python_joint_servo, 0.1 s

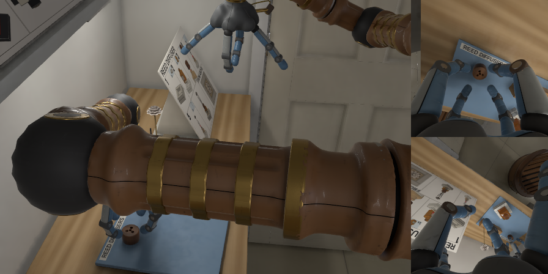R joints 76 72 -68 109 79 -116 -63, 579 -522 295, 0 0 -100, 0 100 0, 30, tips 0 -25 179, 146 0 158, 0 24 178, -146 0 158. L joints 13 90 -112 87 -89 68 64, 677 -52 72, 0 0 -100, 98 -18 0, 63, tips 0 42 179, 42 0 179, 0 -41 179, -42 0 179. Torso joints 402. Camera 269 619 787, 27 -80 -53, -94 -33 2
right.servo_j([1.331, 1.264, -1.187, 1.899, 1.378, -2.020, -1.108])
right.gripper.move(0.030)
right.move_thumb(0.000, -0.025, 0.179)
right.move_index(0.146, 0.000, 0.158)
right.move_middle(0.000, 0.024, 0.178)
right.move_ring(-0.146, 0.000, 0.158)
left.servo_j([0.232, 1.566, -1.954, 1.520, -1.557, 1.186, 1.109])
left.gripper.move(0.063)
left.move_thumb(0.000, 0.042, 0.179)
left.move_index(0.042, 0.000, 0.179)
left.move_middle(0.000, -0.041, 0.179)
left.move_ring(-0.042, 0.000, 0.179)
torso.move(0.402)

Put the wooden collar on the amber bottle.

right.move_thumb(0.000, -0.025, 0.178)
right.move_middle(0.000, 0.025, 0.178)
left.servo_j([0.228, 1.556, -1.961, 1.510, -1.564, 1.179, 1.106])
left.gripper.move(0.057)
left.move_thumb(0.000, 0.039, 0.178)
left.move_index(0.037, 0.000, 0.177)
left.move_middle(0.000, -0.035, 0.177)
left.move_ring(-0.037, 0.000, 0.177)
